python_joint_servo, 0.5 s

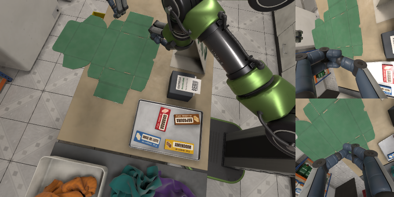R joints 0 49 47 -22 -62 -145, 799 -262 286, 0 0 -100, -86 51 0, 0, tips 0 0 142, 12 4 145, -12 4 145. L joints -34 37 69 12 -112 12, 613 -173 281, 42 -36 -84, -81 28 -52, 0, tips 0 -26 128, 12 -14 120, -12 -14 120. Torso joints 787. Base. Camera 590 201 727, 3 -34 -94, -97 -24 5
right.servo_j([0.006, 0.860, 0.818, -0.378, -1.075, -2.538])
right.gripper.move(0.000)
right.move_thumb(0.000, 0.000, 0.142)
right.move_index(0.012, 0.004, 0.145)
right.move_middle(-0.012, 0.004, 0.145)
left.servo_j([-0.594, 0.638, 1.207, 0.207, -1.949, 0.212])
left.gripper.move(0.000)
left.move_thumb(0.000, -0.026, 0.128)
left.move_index(0.012, -0.014, 0.120)
left.move_middle(-0.012, -0.014, 0.120)
torso.move(0.787)
base.move(0.000, 0.000, 0.000)

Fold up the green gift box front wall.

right.gripper.move(0.038)
right.move_thumb(0.000, -0.049, 0.147)
right.move_index(0.012, 0.008, 0.147)
right.move_middle(-0.012, 0.008, 0.147)
left.move_thumb(0.000, -0.003, 0.144)
left.move_index(0.012, -0.011, 0.112)
left.move_middle(-0.012, -0.011, 0.112)
